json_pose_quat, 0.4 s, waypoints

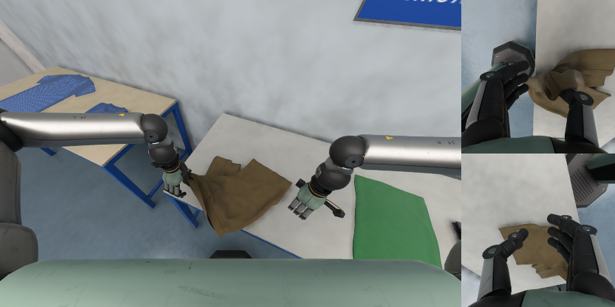R 335 -270 993, 1 -1 -100, -71 71 -1, 32, tips 0 -26 145, 23 24 147, 0 24 146, -23 23 147. L 415 198 994, 0 0 -100, 90 -43 0, 32, tips 0 25 145, 23 -23 147, 0 -24 146, -23 -23 146. Base. Head 0 52. Camera 130 -1 1579, 61 0 -79, 0 -100 0
{"right": {"position": [0.335, -0.270, 0.993], "rotation": [0.002, -0.382, 0.924, -0.007], "gripper": 0.032, "thumb": [0.000, -0.026, 0.145], "index": [0.023, 0.024, 0.147], "middle": [0.000, 0.024, 0.146], "ring": [-0.023, 0.023, 0.147]}, "left": {"position": [0.415, 0.198, 0.994], "rotation": [0.000, 0.846, 0.533, -0.001], "gripper": 0.032, "thumb": [0.000, 0.025, 0.145], "index": [0.023, -0.023, 0.147], "middle": [0.000, -0.024, 0.146], "ring": [-0.023, -0.023, 0.146]}, "base": [0.000, 0.000, 0.000], "head": [0.000, 0.906]}

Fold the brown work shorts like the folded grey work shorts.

{"right": {"gripper": 0.031, "index": [0.023, 0.024, 0.146], "ring": [-0.023, 0.024, 0.147]}, "left": {"position": [0.424, 0.180, 0.994], "rotation": [0.003, 0.863, 0.505, 0.000], "gripper": 0.031, "index": [0.023, -0.024, 0.147], "ring": [-0.023, -0.024, 0.147]}, "base": [0.005, -0.010, 0.070], "head": [0.002, 0.905]}
